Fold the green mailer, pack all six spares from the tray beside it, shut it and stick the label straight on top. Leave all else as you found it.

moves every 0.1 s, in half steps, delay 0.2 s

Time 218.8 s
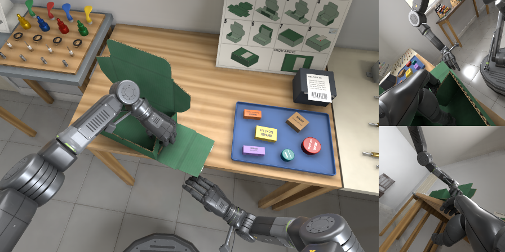C563 R497701291428545552464411527060t514509625i521584625m504585625r488585621l472587610e570632248 L476676325508600495416509553032t514511622i520462616m506465597r491468600l479463598e409627282

Lm499502498
Lm499502498r500500496l502501496
Lm500502498r500500496l502501496
Lm501501499r500500495l503501496
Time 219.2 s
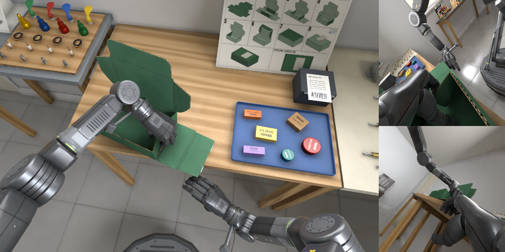C563 R497701291428545552464411527060t514509625i521584625m504585625r488585621l472587610e570632248 L476676324508600495416509553034t514512621i520462617m505466595r491469595l480465594e409627282

Lm501500501r500500495l503502495
Lm501499502r500500495l503502495
Lm501497503
Ll502501496
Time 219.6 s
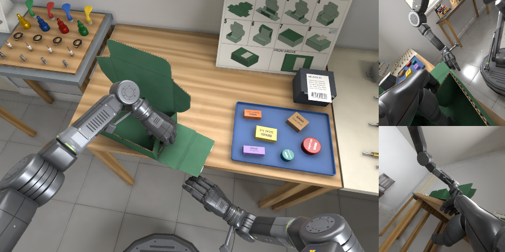C563 R497701291428545552464411527060t514509625i521584625m504585625r488585621l472587610e570632248 L476676325508600495416509553034t514513621i520461617m506467596r491469588l481466589e409627282

Lm500497502l502501496
Lm499499500l502500496
Lm498501498l502500496
Lm499503497l502500496
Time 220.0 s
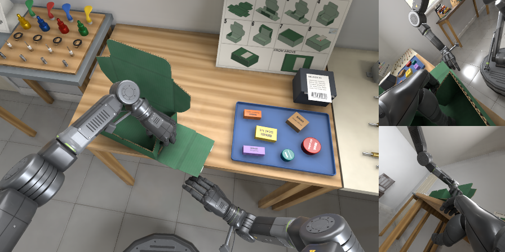C563 R497701291428545552464411527060t514509625i521584625m504585625r488585621l472587610e570632248 L476676325508600495416509553035t514513621i520461617m506463598r491470586l480467585e409627282

Lm499504497l503500495
Lm500505496l502500495
Lm501504497l502500495
hold
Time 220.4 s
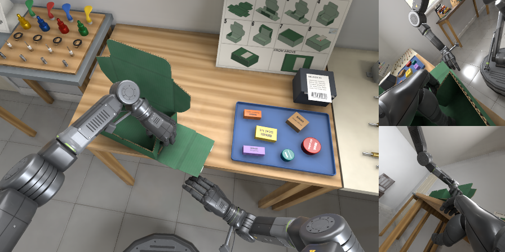C563 R497701291428545552464411527060t514509625i521584625m504585625r488585621l472587610e570632248 L476676325508600495416509553033t514513621i520461617m505467595r491469587l481467580e409627282

Lm502499501
Lm501496504r500500501
Lm500493505
hold
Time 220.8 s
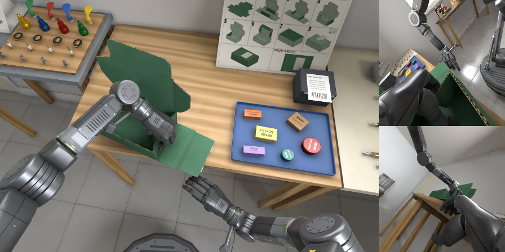C563 R497701291428545552464411527060t514509625i521584625m504585625r488585621l472587610e570632248 L476676325508600495416509553033t514513621i520461617m507467595r491469587l482467577e409627282

Lm499501499
Lm499504497
Li500503498
Lm499503497
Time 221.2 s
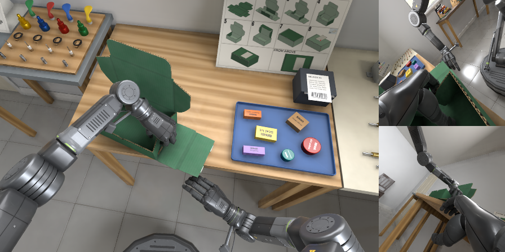C563 R497701291428545552464411527060t514509625i521584625m504585625r488585621l472587610e570632248 L476676325508600495416509553035t514513621i520461617m506465597r491469588l482467577e409627282

hold
hold
Lm501500500
Lm501499501
Lm502497502
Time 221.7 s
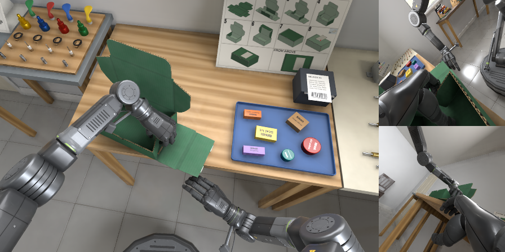C563 R497701291428545552464411527060t514509625i521584625m504585625r488585621l472587610e570632248 L476676325508600495416509553032t514513621i520464615m506467595r491469588l482467577e409627282

Lm501496503r500500499
hold
Li501502498m499500500
Li500504497m499502499
Li500504497
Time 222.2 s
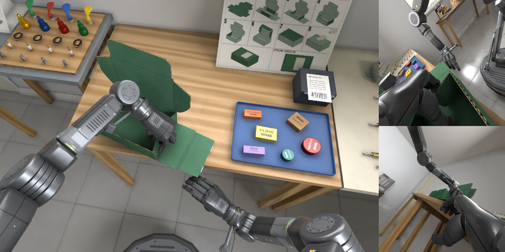C563 R497701291428545552464411527060t514509625i521584625m504585625r488585621l472587610e570632248 L476676325508600495416509553034t514513621i520464615m506463597r491469587l482467577e409627282

hold
Li500501499m500501499r500499500
Lt498498500
hold
hold
